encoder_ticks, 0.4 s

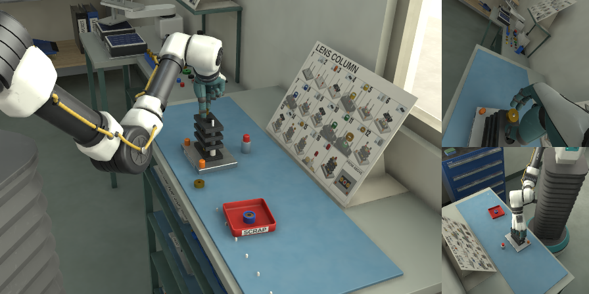R joints 32 14 86 23 -83 -15, 588 -299 1009, 0 -1 -100, 96 27 0, 34, tips 15 22 124, 23 71 126, 6 71 126, -10 40 64, -21 39 58. Torso joints 459. Base. Camera -526 -709 1593, 82 27 -51, 31 -95 1
2414,2210,3029,2310,1108,1877,34,15,22,124,23,71,126,6,71,126,-10,40,64,-21,39,58,459,0,0,2048

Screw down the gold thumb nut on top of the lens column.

2590,2265,2749,2606,952,1316,19,15,29,124,23,61,126,6,61,126,-10,40,66,-22,39,60,459,0,0,2048
